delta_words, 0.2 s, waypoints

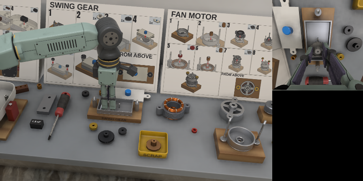R -57 634 739, 1 100 0, -8 0 -100, 26. Camera 686, 3 62 78, 100 -5 0

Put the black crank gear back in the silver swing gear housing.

R up 17 near 2
